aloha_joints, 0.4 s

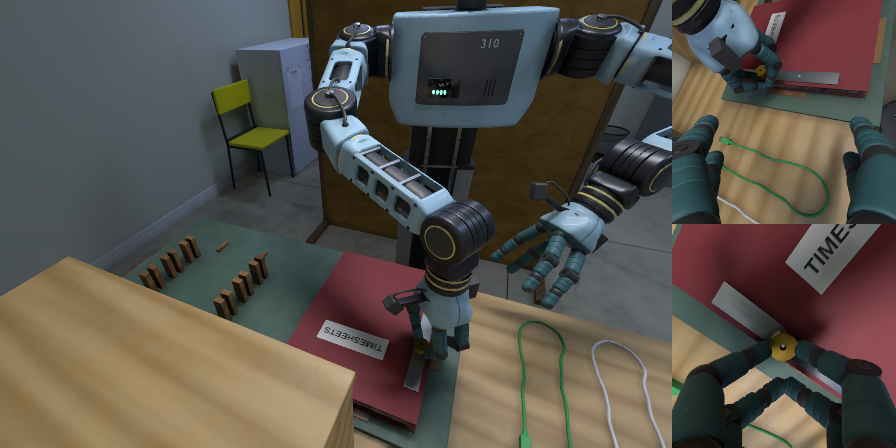R joints 75 9 -91 55 -100 78 22, 561 -50 56, 0 0 -100, -90 -43 0, 17, tips 18 -17 129, 19 16 130, -19 5 127, -19 -5 126. L joints 70 59 -89 117 -105 38 -126, 477 82 139, 33 -60 -73, -93 -5 -37, 112, tips 18 66 131, 19 -66 131, -19 -67 131, -19 66 131. Torso joints 747. Base. Camera 901 -130 519, -80 -17 -57, -18 98 -5
[1.227, 1.022, -1.552, 2.042, -1.829, 0.665, -2.199, 1.00, 0.018, 0.066, 0.131, 0.019, -0.066, 0.131, -0.019, -0.067, 0.131, -0.019, 0.066, 0.131, 1.305, 0.155, -1.590, 0.954, -1.753, 1.369, 0.376, 0.15, 0.018, -0.017, 0.129, 0.019, 0.016, 0.130, -0.019, 0.005, 0.127, -0.019, -0.005, 0.126, 0.747, 0.000, 0.000, 0.000]

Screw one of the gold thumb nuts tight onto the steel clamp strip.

[1.228, 1.021, -1.552, 2.048, -1.840, 0.667, -2.188, 1.00, 0.018, 0.066, 0.131, 0.019, -0.066, 0.131, -0.019, -0.067, 0.131, -0.019, 0.066, 0.131, 1.295, 0.088, -1.542, 0.791, -1.776, 1.379, 1.359, 0.02, 0.018, 0.004, 0.119, 0.019, -0.013, 0.114, -0.019, -0.016, 0.113, -0.019, 0.016, 0.113, 0.747, 0.000, 0.000, -0.001]
